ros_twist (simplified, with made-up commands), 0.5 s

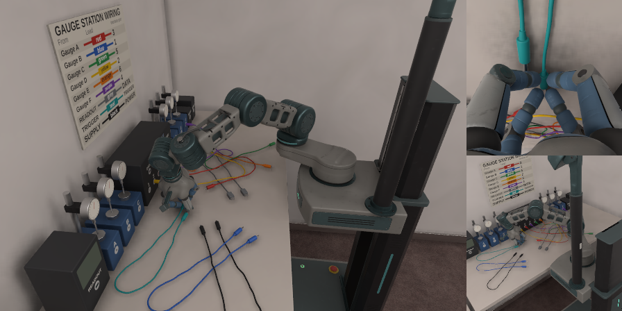R 556 152 882, -3 -37 -93, 64 -72 27, 15, tips 0 -19 156, 18 0 156, 0 15 154, -14 0 154. Base. Camera 287 956 1566, 11 -85 -52, -99 -13 0

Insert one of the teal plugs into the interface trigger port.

twist: {linear: {x: -0.016, y: -0.007, z: 0.000}, angular: {x: 0.00, y: 0.00, z: 0.00}}
gripper: {position: 0.000}
thumb: {thumb_x: 0.000, thumb_y: 0.004, thumb_z: -0.001}
index: {index_x: -0.007, index_y: 0.000, index_z: -0.003}
middle: {middle_x: 0.000, middle_y: -0.006, middle_z: -0.002}
ring: {ring_x: 0.005, ring_y: 0.000, ring_z: -0.003}
cmd_vel: {linear: {x: 0.000, y: 0.000}, angular: {z: 0.000}}
